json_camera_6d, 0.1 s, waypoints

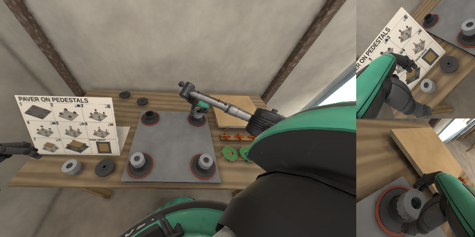R 126 -37 735, -3 67 74, 92 -28 29, 77, tips 15 1 124, 24 92 125, 7 92 125, -10 40 66, -21 39 59. L -448 146 327, -3 66 75, -29 71 -64, 84, tips 15 2 124, 23 -96 126, 6 -96 125, -10 -40 66, -21 -39 59. Base. Head -28 45. Camera 586, 3 -67 -74
{"right": {"position": [0.126, -0.037, 0.735], "rotation": [-0.399, -0.690, 0.604, 0.916, -0.279, 0.287], "gripper": 0.077, "thumb": [0.015, 0.001, 0.124], "index": [0.024, 0.092, 0.125], "middle": [0.007, 0.092, 0.125], "ring": [-0.010, 0.040, 0.066], "little": [-0.021, 0.039, 0.059]}, "left": {"position": [-0.448, 0.146, 0.327], "rotation": [0.958, 0.232, -0.172, -0.287, 0.710, -0.642], "gripper": 0.084, "thumb": [0.015, 0.002, 0.124], "index": [0.023, -0.096, 0.126], "middle": [0.006, -0.096, 0.125], "ring": [-0.010, -0.040, 0.066], "little": [-0.021, -0.039, 0.059]}, "base": [0.000, 0.000, 0.000], "head": [-0.487, 0.785]}

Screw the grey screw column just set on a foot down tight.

{"right": {"position": [0.126, -0.037, 0.735], "rotation": [-0.550, -0.632, 0.547, 0.835, -0.393, 0.386], "gripper": 0.078, "thumb": [0.014, 0.001, 0.124], "index": [0.024, 0.093, 0.125], "middle": [0.007, 0.092, 0.125], "ring": [-0.010, 0.040, 0.066], "little": [-0.021, 0.039, 0.059]}, "left": {"position": [-0.448, 0.145, 0.327], "rotation": [0.958, 0.232, -0.172, -0.287, 0.710, -0.642], "gripper": 0.085, "thumb": [0.015, 0.003, 0.124], "index": [0.023, -0.096, 0.126], "middle": [0.006, -0.097, 0.125], "ring": [-0.010, -0.040, 0.066], "little": [-0.021, -0.039, 0.059]}, "base": [0.000, 0.000, -0.001], "head": [-0.473, 0.785]}
